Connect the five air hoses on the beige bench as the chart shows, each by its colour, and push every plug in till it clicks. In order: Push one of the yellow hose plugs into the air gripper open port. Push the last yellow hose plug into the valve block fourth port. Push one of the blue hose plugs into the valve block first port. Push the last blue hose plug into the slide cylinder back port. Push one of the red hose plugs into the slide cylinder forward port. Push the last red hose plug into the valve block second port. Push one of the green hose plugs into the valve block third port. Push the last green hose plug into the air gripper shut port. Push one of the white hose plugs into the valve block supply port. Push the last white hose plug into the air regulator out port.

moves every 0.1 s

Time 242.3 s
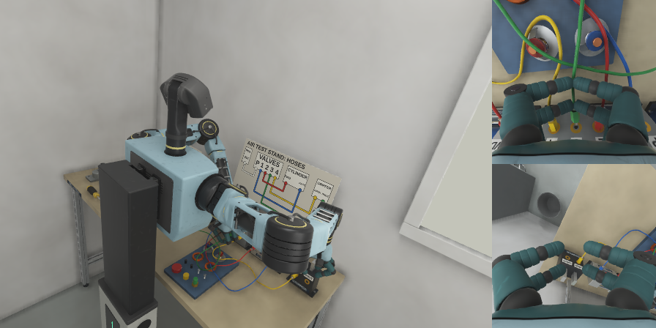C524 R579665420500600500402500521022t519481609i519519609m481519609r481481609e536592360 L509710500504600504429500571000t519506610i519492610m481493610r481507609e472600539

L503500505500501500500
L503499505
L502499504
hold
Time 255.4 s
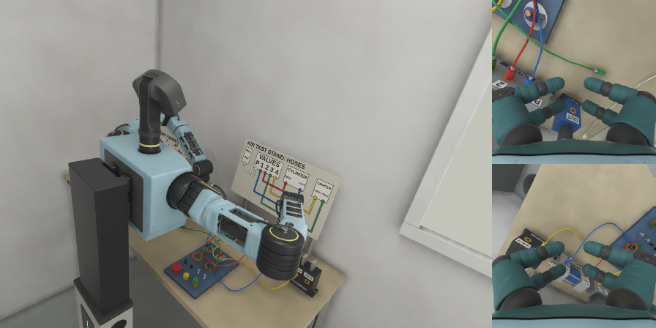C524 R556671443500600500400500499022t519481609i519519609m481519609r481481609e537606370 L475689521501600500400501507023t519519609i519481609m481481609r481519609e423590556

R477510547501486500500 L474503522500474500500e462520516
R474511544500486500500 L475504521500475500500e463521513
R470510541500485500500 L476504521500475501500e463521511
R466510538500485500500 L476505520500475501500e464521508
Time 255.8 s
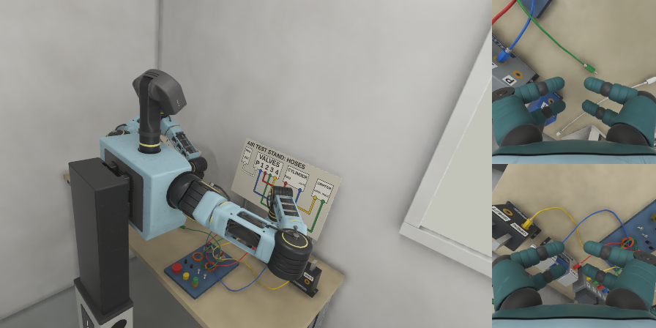C524 R549675457499600499401499484022t519481609i519519609m481519609r481481609e546616381 L468690528501600500402501480023t519519609i519481609m481481609r481519609e411596561

R463509536501485500500 L476504519500474501500
R461508535501485500500 L477504518501474500500e466517504
R459507534501485500500 L478504517501475500500e466518503
R459507533501485500500 L479505517500475501500
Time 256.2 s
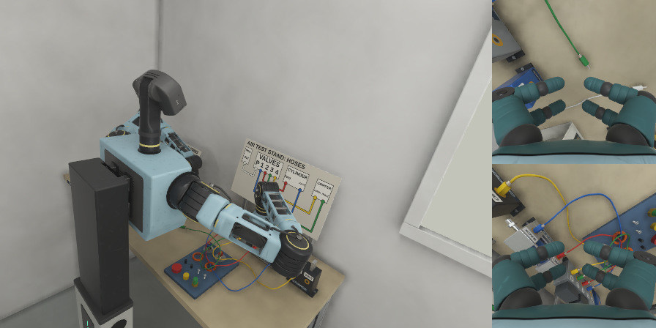C524 R538677469499600500405499468022t519481609i519519609m481519609r481481609e550626393 L461692534500600500411500454023t519519609i519481609m481481609r481519609e400602563

R459507533501485500500 L479505517500475501500
R460507533500486500500 L480505516500474501500
R460507533500486500500 L481505514500475500500
R460506532500486500500 L481504513501475500500e474513496
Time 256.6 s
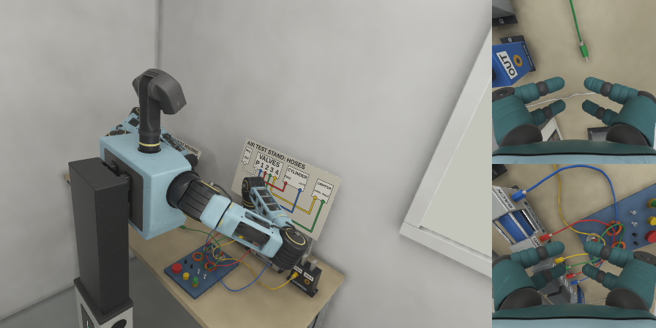C524 R526680479499600499411499454022t519481609i519519609m481519609r481481609e551633408 L455693539500600500427500432023t519519609i519481609m481481609r481519609e391605563

R460506533501486500500e495516550 L480504512501475500500
R459506532501486500500 L479505510501474500500
R460507532501486500500 L478505509500474500500
R459508532501485500500 L478506508500474500500
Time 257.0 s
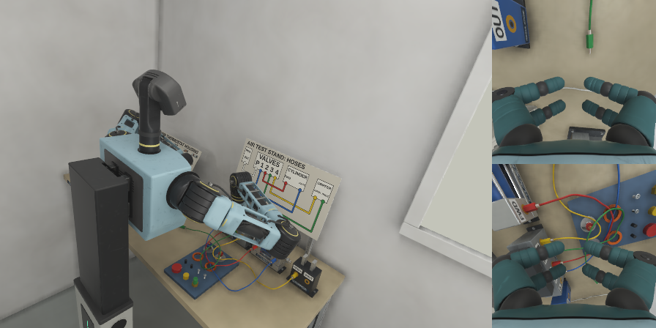C524 R515682490500600499419499441022t519481609i519519609m481519609r481481609e550638423 L450695543500600500448500415023t519519609i519481609m481481609r481519609e383609562

R460508531501485500500 L478507507500475500500
R459509532501485500500 L478507506500475500500
R460510532501486500500 L478507504500475500500
R459511531501487500500 L478507503500475501500e477510489
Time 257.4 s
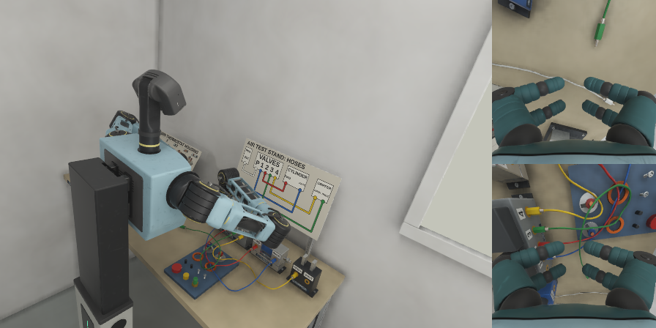C524 R503685501500600499430499429022t519481609i519519609m481519609r481481609e545641438 L443697546500600500472500404023t519519609i519481609m481481609r481519609e375611559

R459512530501488500500 L477508501500475501500
R459513529501489500500 L477509500500475501500
R459514528501490500500 L478509499501474500500
R458516526501490501500 L479510498501474500500
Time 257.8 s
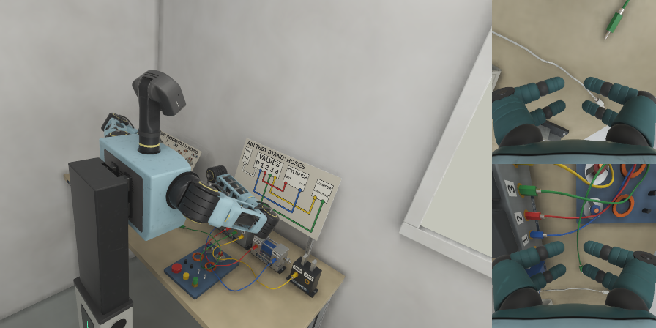C524 R490689511500600499439499421022t519481609i519519609m481519609r481481609e537643451 L436700546500600500499500400023t519519609i519481609m481481609r481519609e367614556

R459517525501490501500 L480510496501474500500
R460520523501490501500 L481511493500475500500
R462524521501489500500 L482512492500475500500
R465530518501490500500 L481514488500475500500
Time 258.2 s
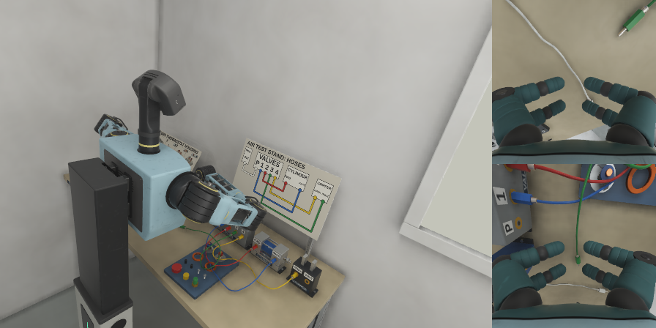C524 R478695519500600499448499415022t519481609i519519609m481519609r481481609e527645461 L430703545500600500526500403023t519519609i519481609m481481609r481519609e362615553

R470535515501491500500 L480517485500475500500
R476537511502492501500 L477520480500475500500
R482538508502493501500 L475522476500475500500
R488535505 L477520476500478500500
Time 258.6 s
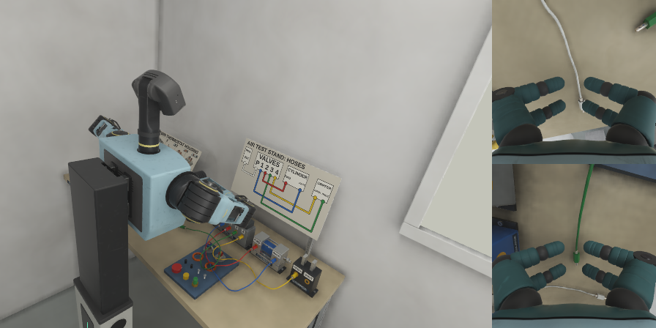C524 R470706524500600499456499410022t519481609i519519609m481519609r481481609e519647465 L423709541500600500551500414023t519519609i519481609m481481609r481519609e357617550

R493530502501497500500 L481517479500483500500
R497521500 L488511486500489500500
L493506491
hold
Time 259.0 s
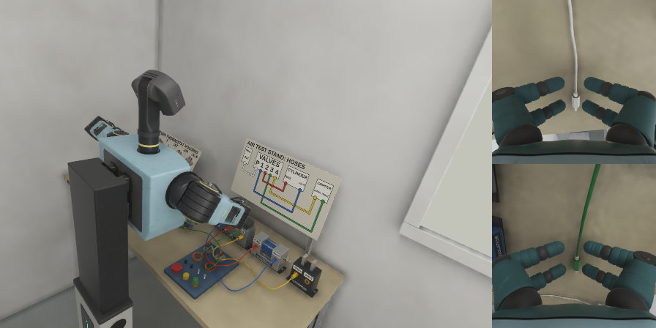C524 R468714525500600499459499409022t519481609i519519609m481519609r481481609e515649466 L418714536500600500563500423023t519519609i519481609m481481609r481519609e355618548

hold
hold
L500499499
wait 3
R501500498
hold
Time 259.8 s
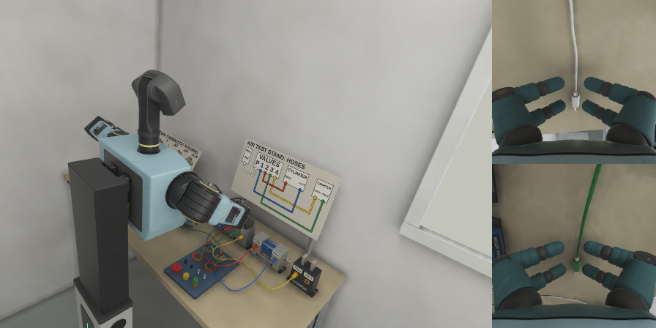C524 R468714525500600500459500409022t519481609i519519609m481519609r481481609e515650466 L418714536500600500564500423023t519519609i519481609m481481609r481519609e355618548

hold
hold
hold
R500500497499501497500
R499500496497502493500
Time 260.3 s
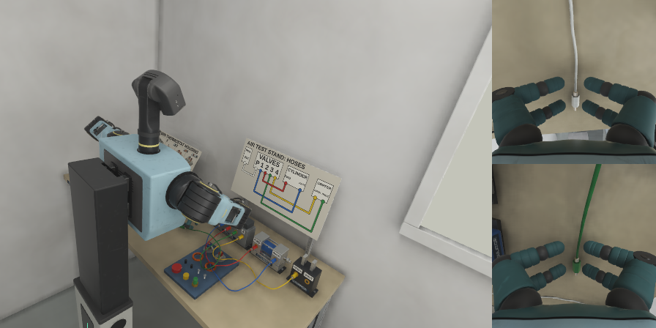C524 R468714524501600499458500409022t519481609i519519609m481519609r481481609e515650466 L418714536500600500564500423023t519519609i519481609m481481609r481519609e355618548

R498502495496502490500
R498503495495503488500
R498505496494503488500
R498506497494503488500
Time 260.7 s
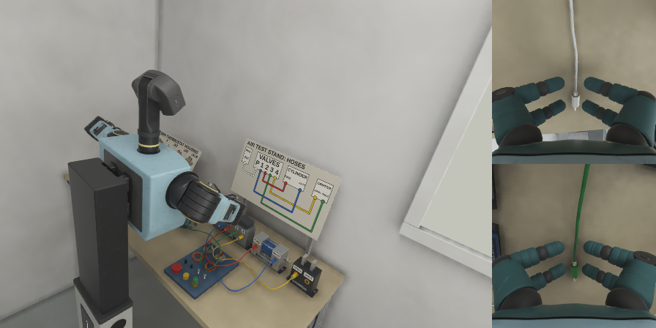C524 R468716523513599493455499410022t519481609i519519609m481519609r481481609e510649469 L418714536500600500564500423023t519519609i519481609m481481609r481519609e355618548

R499508497495503489500
R499509498496503489500
R500511498
R500512498
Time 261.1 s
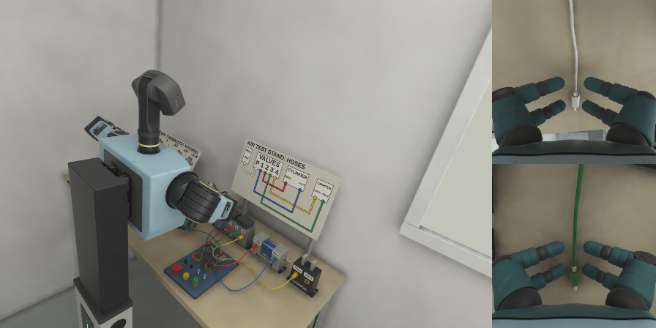C524 R468719523523597487453500412022t519481609i519519609m481519609r481481609e503648472 L418714536500600500564500423023t519519609i519481609m481481609r481519609e355618548

R500509498
hold
hold
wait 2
Rt500505500i500495500m500495500r500505500
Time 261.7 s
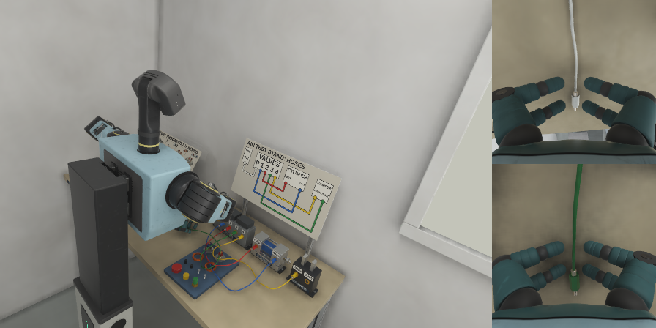C524 R468721523523596487453500412022t519481609i519519609m481519609r481481609e502649472 L418714536500600500564500423023t519519609i519481609m481481609r481519609e355618548

hold
Rt500505500i500495500m500495500r500505500
Rt500505500i500495500m500495500r500505500
Rt500505500i500495500m500495500r500505500
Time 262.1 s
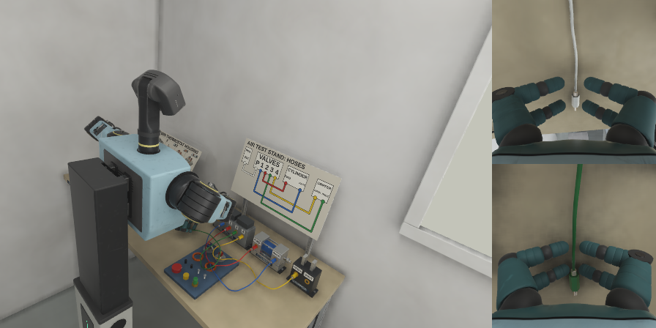C524 R468720523523596487453500412010t519487609i519514609m481513609r481487609e502649472 L418714536500600500564500423023t519519609i519481609m481481609r481519609e355618548

Rt500505500i500495500m500495500r500505500
Rt500505500i500495500m500495500r500505500
Rt500505500i500495500m500495500r500505500
Rt500505500i500495500m500495500r500505500
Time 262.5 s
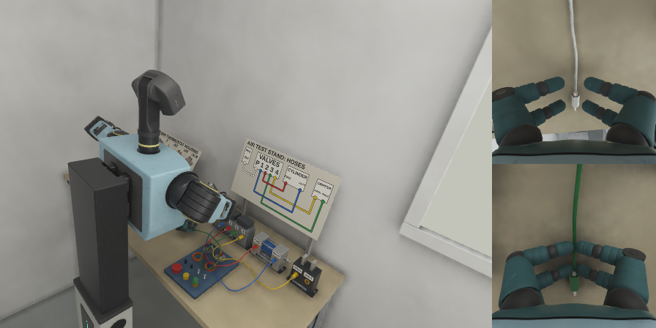C524 R468720523523596487453500412000t519493610i519509610m481509610r481491610e502649472 L418714536500600500564500423023t519519609i519481609m481481609r481519609e355618548

Rt500501499i500499499m500497499r500506499
Rt500503497i500496497m500496497r500504497
Rt500505496i500493495m500494495r500506495
hold
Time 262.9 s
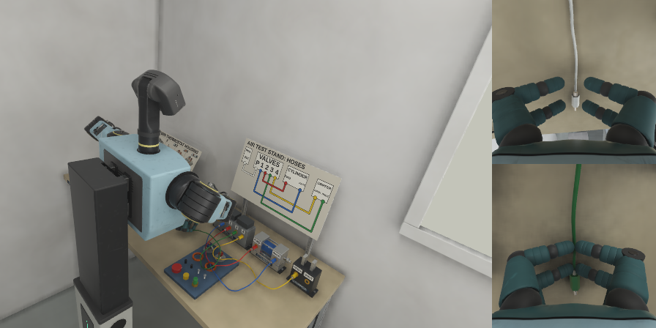C524 R468720523523597488453500412000t519493610i519509610m481508610r481492610e502649472 L418714536500600500564500423023t519519609i519481609m481481609r481519609e355618548

hold
Rt500504497
R500499499t500503498i500495497m500496497r500504497
R500497499500500501500
R500495499501500502500
